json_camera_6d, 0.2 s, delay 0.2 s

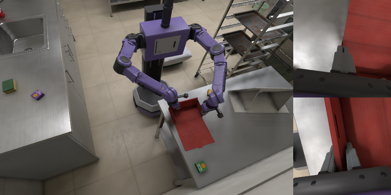R 224 63 1101, 40 39 83, 27 82 -51, 22. L 400 110 1060, -3 52 86, -96 22 -17, 2. Base. Camera 1802, 3 -52 -85
{"right": {"position": [0.224, 0.063, 1.101], "rotation": [0.877, -0.429, -0.218, 0.274, 0.817, -0.508], "gripper": 0.022}, "left": {"position": [0.400, 0.110, 1.060], "rotation": [0.273, 0.828, -0.489, -0.961, 0.217, -0.170], "gripper": 0.002}, "base": [0.000, 0.000, 0.000]}

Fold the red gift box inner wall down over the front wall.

{"right": {"position": [0.223, 0.059, 1.105], "rotation": [0.879, -0.420, -0.224, 0.274, 0.831, -0.485], "gripper": 0.009}, "left": {"position": [0.399, 0.112, 1.061], "rotation": [0.269, 0.829, -0.491, -0.962, 0.212, -0.170], "gripper": 0.000}, "base": [0.000, 0.000, 0.000]}
